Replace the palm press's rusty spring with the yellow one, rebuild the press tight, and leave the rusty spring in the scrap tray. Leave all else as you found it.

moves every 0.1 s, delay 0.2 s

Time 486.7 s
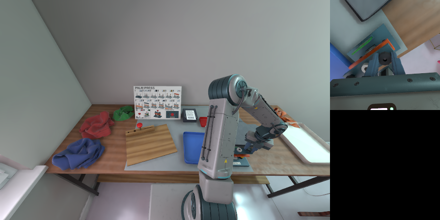C541 R629657335500600500579500439026e555551331 E500542

R499501500500534500500
R499501500500519500500
hold
hold
hold
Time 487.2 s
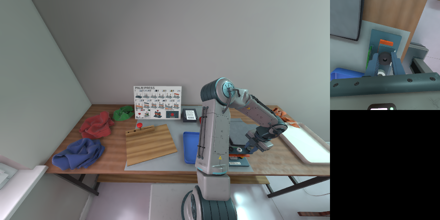C541 R629657335500600500530500405026e551557338 E500542

R499500500500500500514
R499500500500500500510
hold
hold
hold
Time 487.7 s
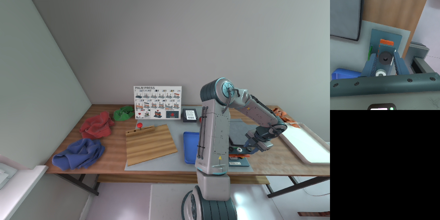C541 R629657335500600500529500404036e551557338 E500542

hold
R500501500500488500500
R500501500500475500500
R500500499500460500500
R500499499500451500500
R500499500500446500500
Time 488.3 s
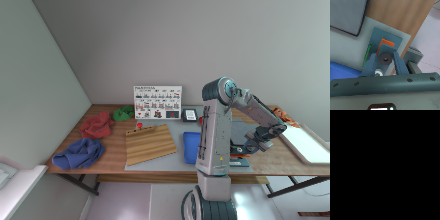C541 R629658335500600500550500414036e552556336 E500542

R500500500500445500500
R500500500500444500500e511487484
R500500500500444500500
R500500501500445500500
R500499501500445500500
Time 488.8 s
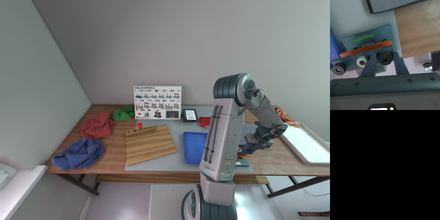C541 R629658335500600500600500492036e557548328 E500542

R500499500500445500500
R500500500500444500500
R501500500500444500500
R500500500500445500500
R500499500500445500500
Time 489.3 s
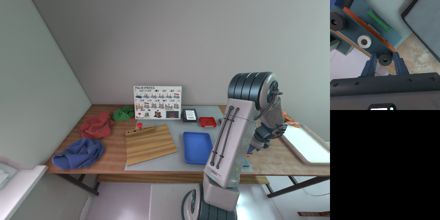C541 R629658335501600500563500578036e563542319 E500542

R499500500499445500500
R500500500500445500500
R500500500500445500500
R501499499500445500500
R500500500500444500500
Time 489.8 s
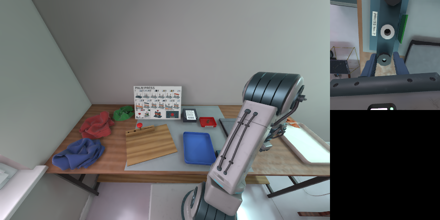C541 R629658335501600500471500596036e569539310 E500542

R500500500500444500500
R500500500500445500500
R500500500500445500500
R500500500499445500500
R500500500500445500500
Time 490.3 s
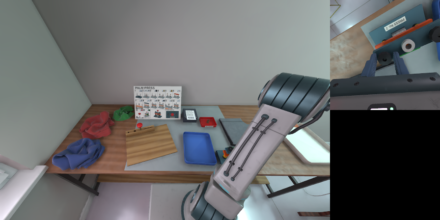C541 R629657335500600501404500529036e575537303 E500542

R500500499500445500500
R500500499500445500500
R500500500500444500500
R499500500500444500500
R499500500500445500500
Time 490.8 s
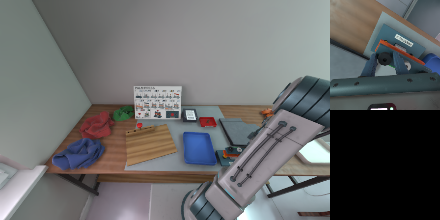C541 R629658335500600500422500437036e580536297 E500542

R500500500500445500500
R500500500500446500500
R500500500500455500500e506501492
R500499500500466500500
R500499500500481500500
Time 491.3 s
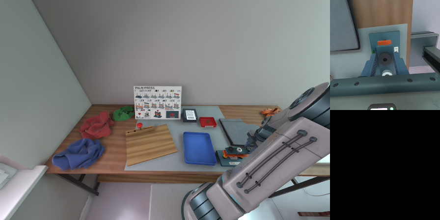C541 R629658335500600500507500400036e585537291 E500542

hold
hold
hold
R500500500500500500464
hold
hold
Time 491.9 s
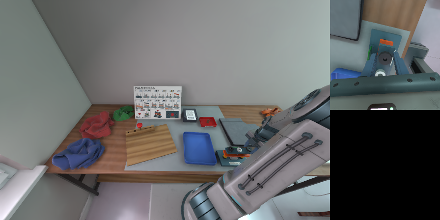C541 R629657335500600500530500405036e586537289 E500542

hold
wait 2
R499500500500512500500
R499501500500525500500
R500501500500540500500
R500501500500549500500
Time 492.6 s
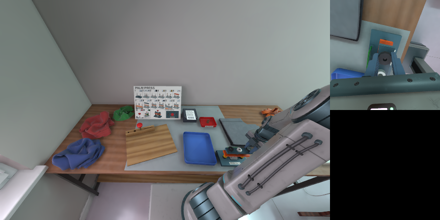C541 R629657335500600500525500403026e586537289 E500542

R500501500500554500500
R500501500500556500500
R500501500500556500500
R500501499500556500500
R499501499500556500500
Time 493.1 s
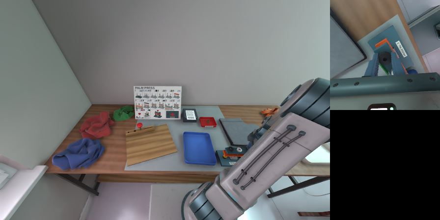C541 R629657335500600500446500416026e582536295 E500542

R499501499500556500500
R499501499500556500500
R499501499500556500500
R499501500500556500500
R499501500500556500500
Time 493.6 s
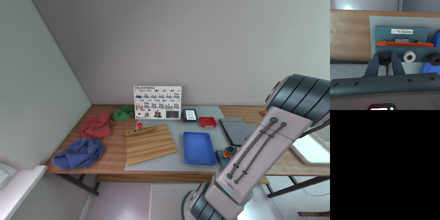C541 R629657335500600500400500498026e577537301 E500542

R499501500500556500500
R499501500500555500500
R499501500500555500500e487505518
R499501500500556500500
R499501500500556500500
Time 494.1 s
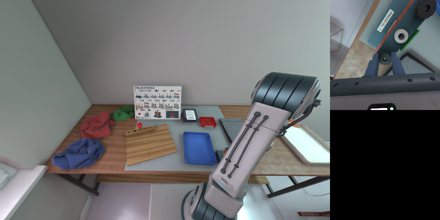C541 R629657335500600500443500582026e572538307 E500542

R499501500500555500500
R499501500500555500500
R499501500500556500500
R499501500500556500500
R499501500500555500500
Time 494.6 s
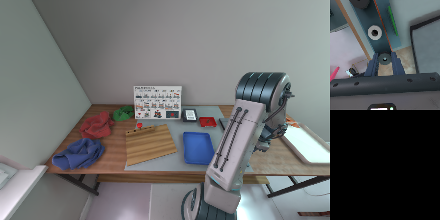C541 R629657335501600500536500593026e566541315 E500542

R499501500500555500500
R499501500500556500500
R499501501500556500500
R499501501500555500500
R499501501500555500500
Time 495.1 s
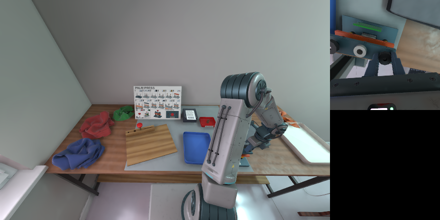C541 R629657335500600500598500522026e560545324 E500542

R499501501500556500500
R500501501500556500500
R500501501500554500500
R500501501500545500500
R500501501500534500500
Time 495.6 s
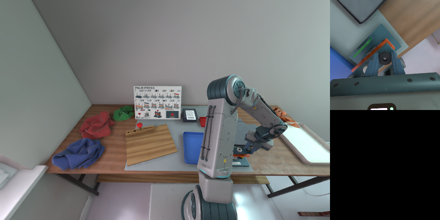C541 R629657335500600500573500431026e554553333 E500542

R500501501500519500500
hold
hold
hold
R500501501500500500514
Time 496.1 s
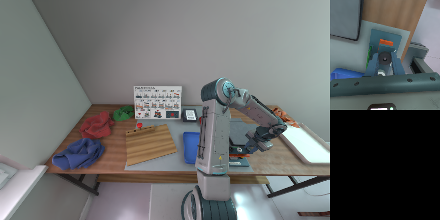C541 R629658335500600500530500405026e552557338 E500542

R500501501500500500510
R500501500
hold
hold
hold
R500500500500488500500e501498498
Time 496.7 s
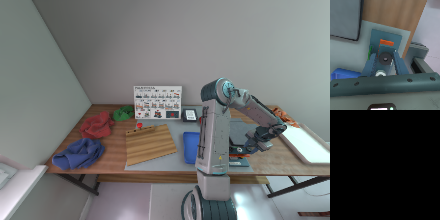C541 R629658335500600500530500405036e551557338 E500542

R500500500500476500500
R500500499500467500500
R500500499500463500500
R500500499500461500500
R500499501500460500500
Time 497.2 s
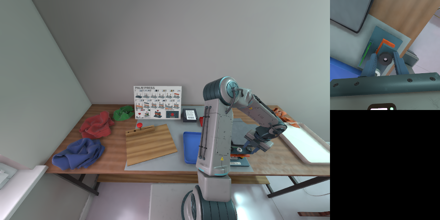C541 R629658335500600500561500420036e553555336 E500542

R500499500500461500500
R500500500500461500500
R500500499500465501500
R500500500500470500500
R500499500500482500500
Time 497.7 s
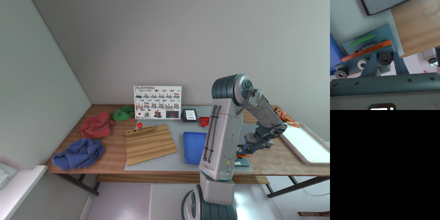C541 R629658335500600499597500478036e557549329 E500542

hold
R500500500500499500500
hold
hold
R500500500500500500464
hold
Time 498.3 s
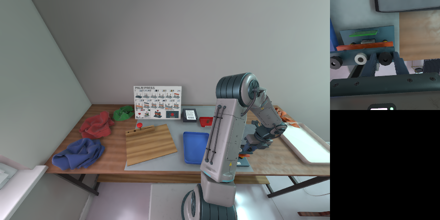C541 R629658335500600499600500500036e559547326 E500542

hold
hold
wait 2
R499500500500508500500e497503505
R499500500500516500500
R499499500500521500500
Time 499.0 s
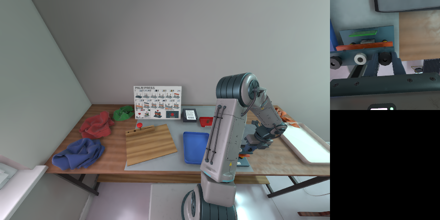C541 R629658335500600499600500499028e559547326 E500542

R499499500500522500500
R499499500500523500500
R499499501501522500500
R499499501501515500500
hold
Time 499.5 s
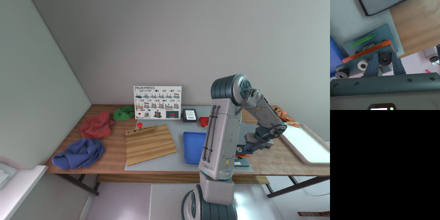C541 R629658335500600499593500464028e556549330 E500542

hold
R499499500500507501500
R499499500500511501500
R499499500500514500500
R499499500500513500500
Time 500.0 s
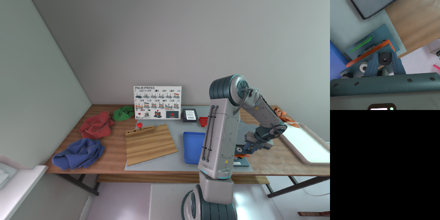C541 R629658335500600500588500453028e556551331 E500542

R499500500500509500500
hold
hold
R499500500500506500500
R499500500500511500500
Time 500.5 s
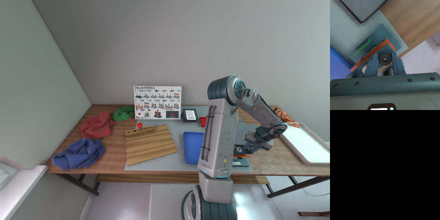C541 R629658335500600500581500442028e555552332 E500542

R499500500500514500500
R500500501500513500500
R500500500500508500500
hold
R499500500
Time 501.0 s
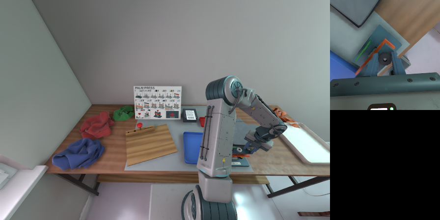C541 R629658335500600500570500428027e554553334 E500542

hold
R499500500500501500500
R499500500500505500500
R499500500500510500500
R499500500500512500500
R500500500500512500500
hold
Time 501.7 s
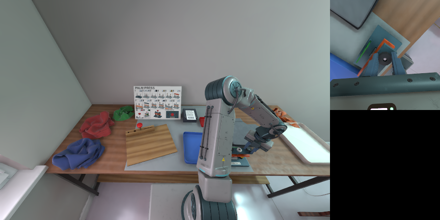C541 R629658335500600500564500423027e553554334 E500542

R500500500500504500500
hold
hold
R500500500500507500500
R500500501500511500500
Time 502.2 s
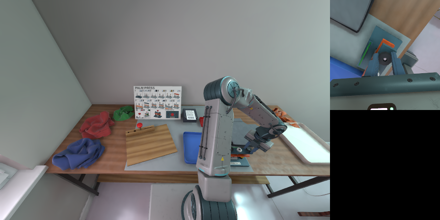C541 R629658335500600500556500417026e553555335 E500542

R500500501500514500500
R499500500500513500500
R499500500500509500500
R499500500500505500500
hold
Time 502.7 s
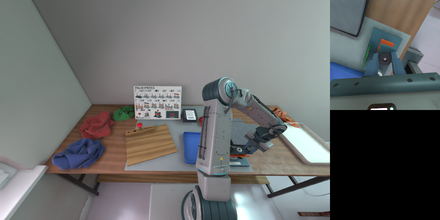C541 R629658335500600500543500410026e552556336 E500542

hold
R500500500500502500514
hold
hold
hold
hold
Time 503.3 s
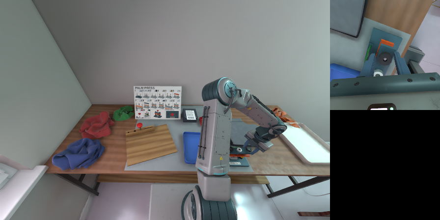C541 R629658335500600500541500409040e552556337 E500542

hold
R500493500500500500520e497500500
R499485501
R498477501
R497474502
R493477502500498500500
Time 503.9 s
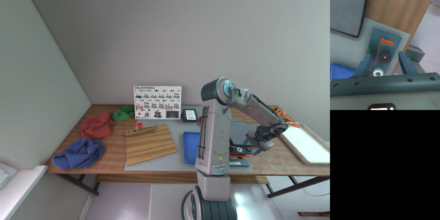C541 R629655335500600500540500408060e551556336 E500542

R486483504500494500500
R474490508500487501500
R463495512500481501500
R455499514500478500500
R452500514500478500500
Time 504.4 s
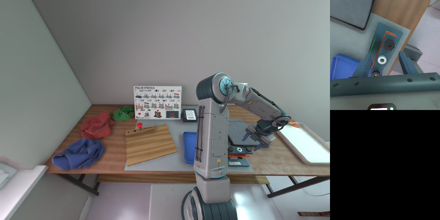C541 R623645337500600500548500412060e543549331 E500542

R452499514500478500500
R452498514500478500500
R452498514500478500500
R452500514500477500500
R452500515500477501500
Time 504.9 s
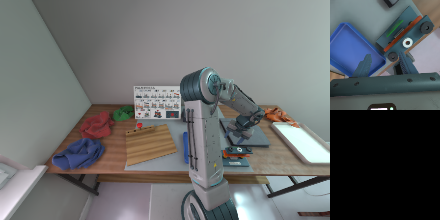C541 R600645344500600500578500437060e527541321 E500542

R451499516500478501500
R451499516500478500500
R452501515500478500500
R452502515500478500500
R452502514499478501500
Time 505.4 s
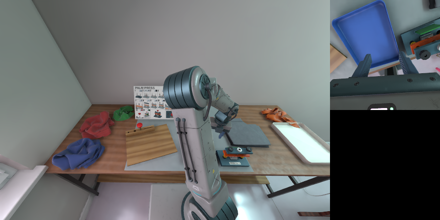C541 R575644352500600500596500472060e515536309 E500542

R451502515500478501500
R451502516500478500500
R451502516500478500500
R451501516500478500500
R451501516500478501500
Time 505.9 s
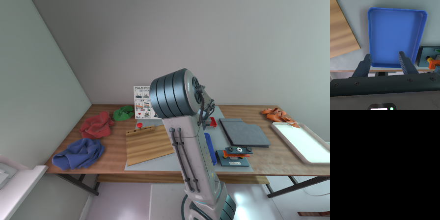C541 R550645359500600500599500511060e508535301 E500542

R451502515500477501500e485505496
R451502515500478500500
R451502515500478500500
R450502515500478501500
R450504516500478501500
